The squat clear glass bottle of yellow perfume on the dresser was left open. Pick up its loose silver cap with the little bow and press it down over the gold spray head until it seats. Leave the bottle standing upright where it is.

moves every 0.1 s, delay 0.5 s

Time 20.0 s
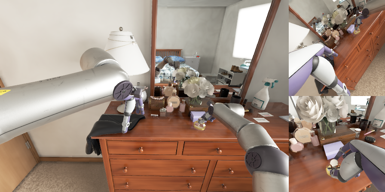C525 R593622417454583533563504577006t517530636i524572638m505531579r489528571 L490571349501600500462501408106t517512636i528385637m506384638r482384634

hold
hold
hold
R500500500t507523493i498478492
R500501500t502508498i499492498
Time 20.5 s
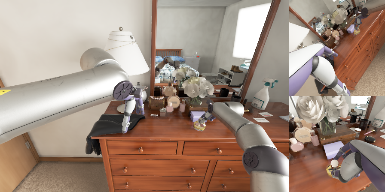C525 R593622417454583531563506577005t513530636i524572638m506531579r489528571 L490571349501600500462501408106t517512636i528385637m505384638r482384634

R500502500t500499500i500501500
R500501500t500499500i500501500
R501498497t500498500i500501500
R503493494t500498500i500501500
R506485487t501493500i501505500m500500503r500500503
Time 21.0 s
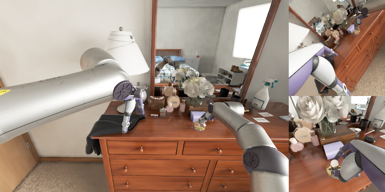C525 R593622417454583532563505577006t514530636i524573638m505531579r489528571 L490571349501600500462501408106t517512636i528385637m506384638r482384634

R509480479t502490500i501511499m500502510r500501510
R511475471i501509500m500502510r500501510
R510475467t502496500i500503500m500503510r500502510
R507477468m500503510r500502508
R505482472r500502506
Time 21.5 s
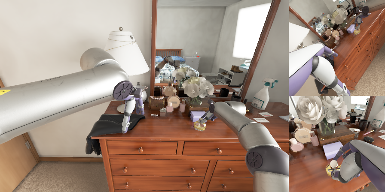C525 R594620415454583532563505577011t513527636i525576638m505531579r489528571 L490571349501600500462501408106t517512636i528385637m505384638r482384634

R504488479m500502505
R502492486
R500497494r500500501
hold
hold
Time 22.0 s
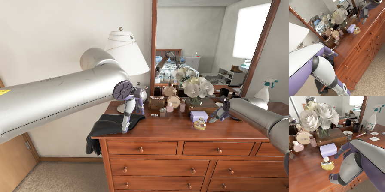C525 R598607399454583532563505577025t516518636i525584638m505535595r489530585 L490571349501600500462501408106t517512636i528385637m505384638r482384634

hold
hold
hold
hold
hold
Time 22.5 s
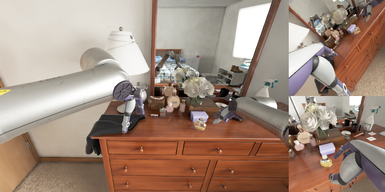C525 R599605394454583532563505577026t516518636i525584638m505536598r489531588 L490571349501600500462501408106t517512636i528385637m506384638r482384634

hold
hold
hold
hold
hold
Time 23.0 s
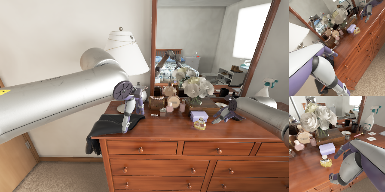C525 R599605394454583532563505577026t516518636i525584638m505536598r489531588 L490571349501600500462501408106t517512636i528385637m505384638r482384634

done
